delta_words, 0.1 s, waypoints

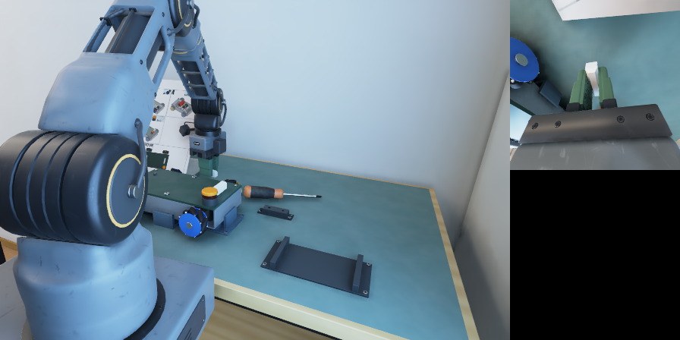R -117 316 824, 0 100 0, 49 0 87, 13. Base. Camera 362, 1 35 94, 100 -3 0

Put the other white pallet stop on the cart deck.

R up 45 near 2 tipright 1 close 13 B500500500
